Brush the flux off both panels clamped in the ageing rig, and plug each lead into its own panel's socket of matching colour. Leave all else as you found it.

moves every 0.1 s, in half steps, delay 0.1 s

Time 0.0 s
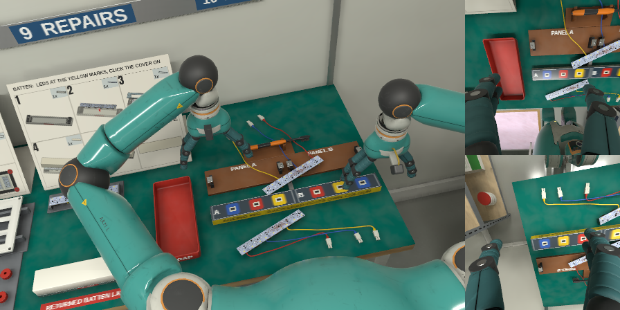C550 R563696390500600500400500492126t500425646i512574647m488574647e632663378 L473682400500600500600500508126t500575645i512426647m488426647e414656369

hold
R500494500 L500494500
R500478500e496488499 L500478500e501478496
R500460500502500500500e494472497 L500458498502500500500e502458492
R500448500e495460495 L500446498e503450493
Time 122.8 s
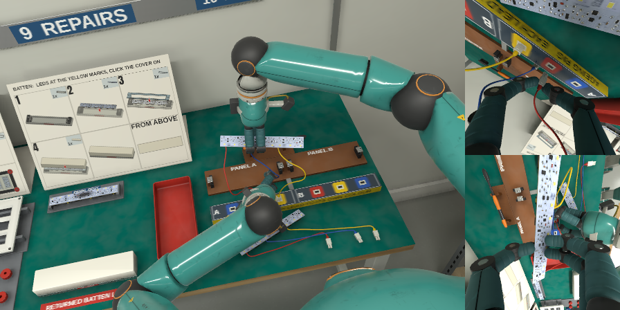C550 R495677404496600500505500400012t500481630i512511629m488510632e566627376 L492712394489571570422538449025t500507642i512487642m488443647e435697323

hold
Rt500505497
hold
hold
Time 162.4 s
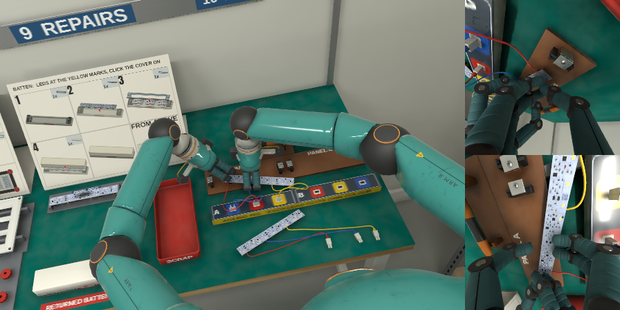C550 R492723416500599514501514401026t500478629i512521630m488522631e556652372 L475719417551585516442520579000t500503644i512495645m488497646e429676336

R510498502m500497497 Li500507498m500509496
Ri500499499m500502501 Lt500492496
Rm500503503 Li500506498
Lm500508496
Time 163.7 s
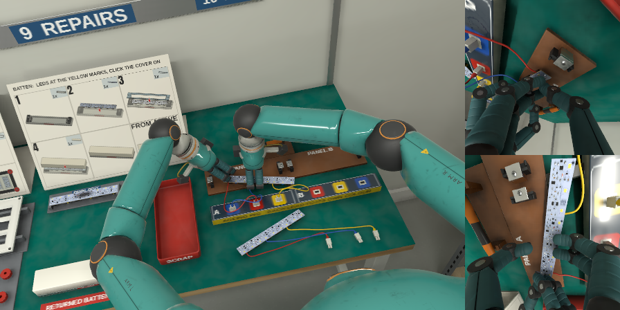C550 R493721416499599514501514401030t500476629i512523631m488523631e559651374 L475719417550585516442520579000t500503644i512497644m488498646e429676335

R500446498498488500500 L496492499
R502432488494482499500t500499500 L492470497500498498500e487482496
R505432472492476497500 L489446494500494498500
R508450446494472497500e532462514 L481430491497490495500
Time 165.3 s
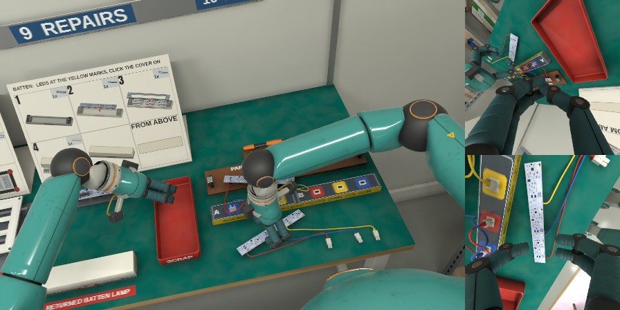C550 R499717370500600501554500416036t500473629i512526631m488526631e572645379 L446688380555579527423536552000t500503644i512496645m488498646e401659294

hold
hold
hold
R500508502
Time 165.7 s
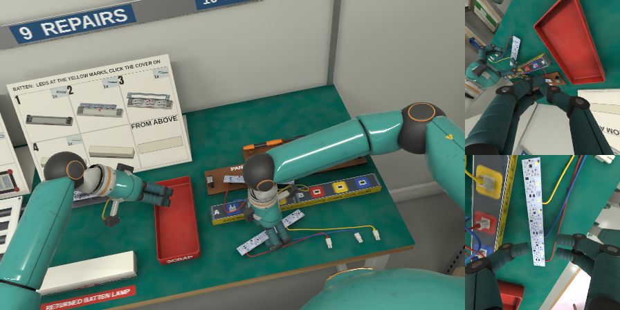C550 R499719370500600500554500416036t500473629i512526631m488526631e572647379 L445688379556579527423538551000t500503644i512496645m488498646e401657291

R497516506
R494524509500502500500
R492528511
R495528507
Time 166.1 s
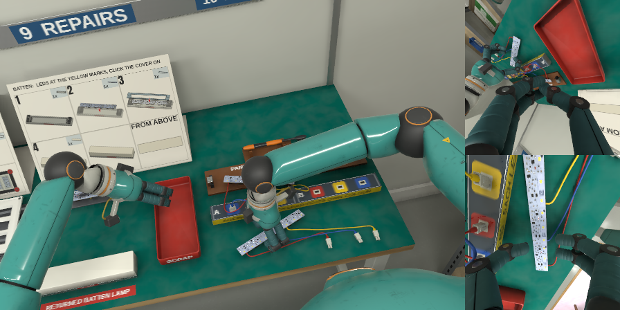C550 R498723372500600500554500416036t500473629i512526631m488526631e571649379 L445688379556579527423538551000t500503644i512496645m488498646e401657291

R498524502
R500518502
R500512502
R500506500
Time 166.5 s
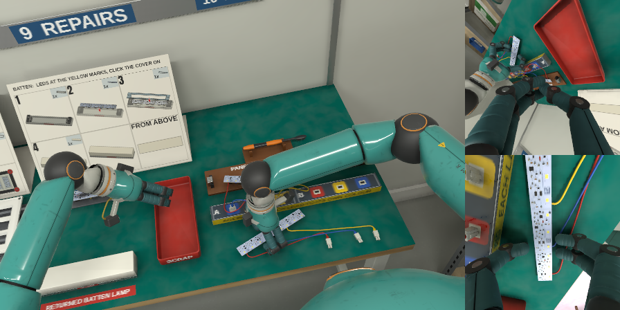C550 R497728372500600500554500416036t500473629i512526631m488526631e570652378 L445688379556579527423538551000t500503644i512496645m488498646e401657291

hold
Ri500501500
hold
hold
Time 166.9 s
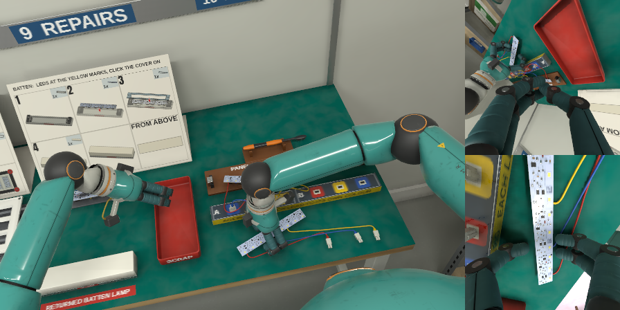C550 R497728372500600500554500416037t500473629i512526631m488526631e570653378 L445688379556579527423538551000t500503644i512496645m488498646e401657291

hold
hold
R500500498
hold
hold
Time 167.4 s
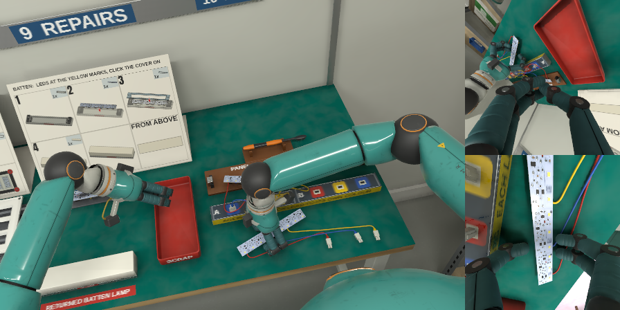C550 R497728372500600500554500416037t500473629i512526631m488526631e570653378 L445688379556579527423538551000t500503644i512496645m488498646e401657291

hold
Rt500505500i500495500m500495500
hold
Ri500495500m500495500
Rt500503500i500495500m500495500
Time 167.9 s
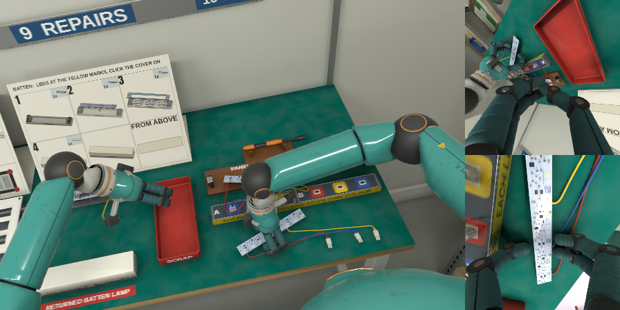C550 R497728372500600500554500416031t500476629i512524631m488523631e570653378 L445688379556579527423538551000t500503644i512496645m488498646e401657291

Ri500495500m500495500
Rt500502500i500495500m500495500
Rt500503500i500495500m500495500
Rt500499500i500498500m500495500
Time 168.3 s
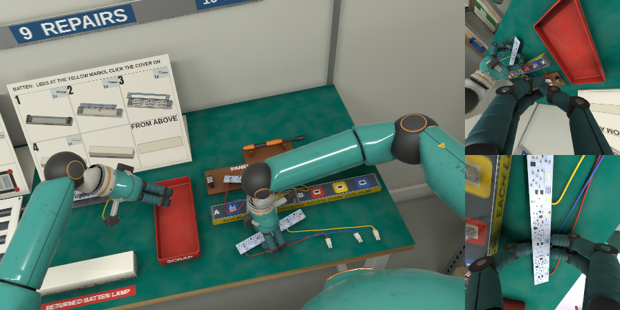C550 R497728372500600500554500416023t500478630i512519631m488518631e570653378 L445688379556579527423538551000t500503644i512496645m488498646e401657291

Rt500500499i500499499m500499499
Rt500503498i500497498m500497498
Rt500506498i500495498m500496498
Rt500507498i500495498
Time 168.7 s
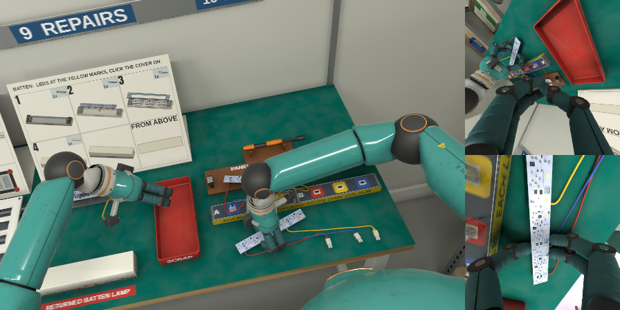C550 R497728372500600500554500416022t500478629i512517631m488516631e570653378 L445688379556579527423538551000t500503644i512496645m488498646e401657291

hold
R500498500i500495498m500496498
R500494500
R502490498
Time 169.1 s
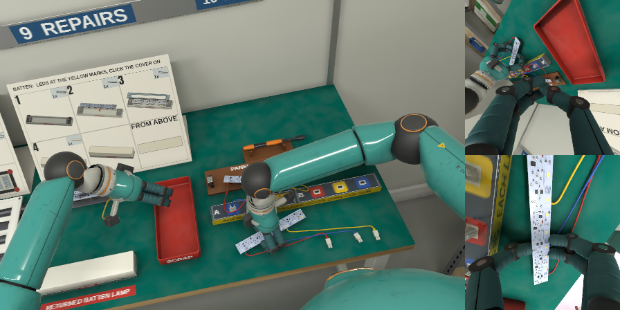C550 R497728372500600500554500416019t500480629i512517630m488515631e570653378 L445688379556579527423538551000t500503644i512496645m488498646e401657291

R505480495e505480505
R508470491t500503499i500497499m500497499
R514460488
R523454484
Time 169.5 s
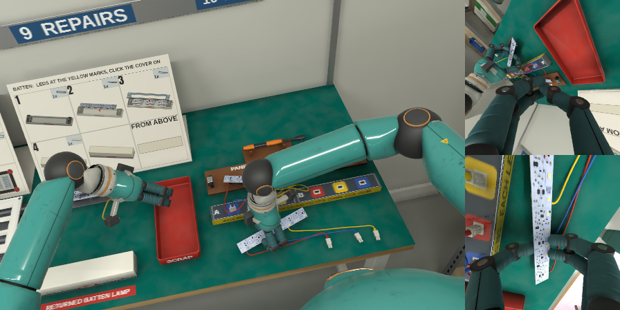C550 R498724371500600501554501416017t500481629i512516630m488515630e571649379 L445688379556579526423538551000t500503644i512496645m488498646e401657291

R539450489500512500500
R547450496500524500500
R544460502498524500500
R532474502498516500500
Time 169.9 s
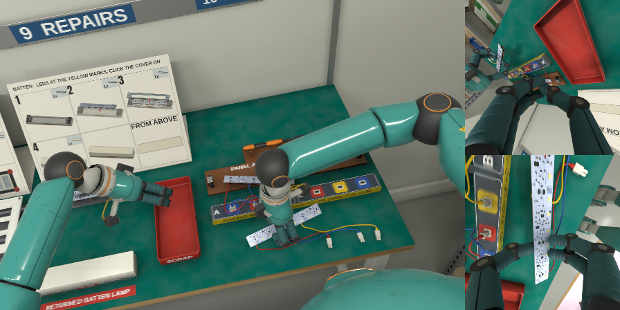C550 R506713369499600501546501411017t500481629i512516630m488515630e579643382 L445688379556579527423538551000t500503644i512496645m488498646e401657291

R516488501500508498500
R504496501500504498500
hold
hold
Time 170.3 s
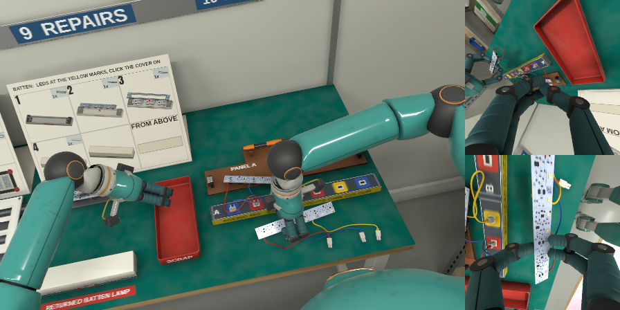C550 R510709369500600501538501408017t500481629i512516630m488515630e583641382 L445688379556579527423538551000t500503644i512496645m488498646e401657291

hold
hold
hold
R502500500
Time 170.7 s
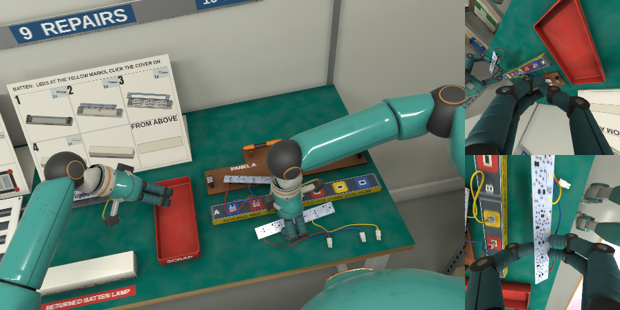C550 R510709369500600501538501408017t500481629i512516630m488514630e583641382 L445688379556579527423538551000t500503644i512496645m488498646e401657291

R508494501 Lt500496497i500502498m500504497
R516486503500504502500 Lt500510501i500490501m500490500
R526476505499506504500 Lt500523502i500482502m500476501
R533470508499508504500 Li500476502m500479501
